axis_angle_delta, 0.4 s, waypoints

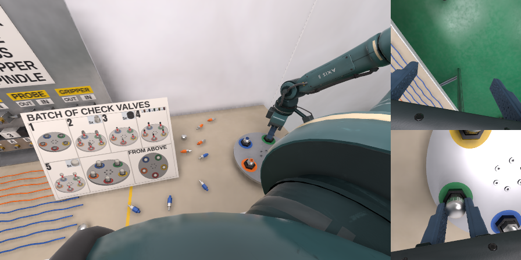R 276 -556 79, 0 0 -100, -32 95 0, 27. L 237 424 265, 0 0 -100, -42 91 0, 110. Base. Head -34 45. Camera 97 -46 531, 59 -40 -70, -56 -83 0

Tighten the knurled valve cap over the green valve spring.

right position: 0.0 0.0 0.0; rotation: -0.17 -0.13 0.98 0.8; gripper: 4.3
left position: 0.0 0.0 0.0; rotation: 0.50 0.30 -0.81 0.4
base: 0.0 0.0 0.0
head: 0.7 0.0
